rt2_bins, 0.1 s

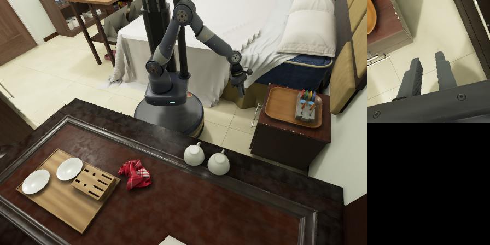R 212 520 225, 33 30 -89, 85 -50 15, 22. Base. Camera 1096 300 996, -65 -11 -75, -8 99 -8

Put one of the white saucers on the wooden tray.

0 139 106 129 123 124 125 204 128 128 128
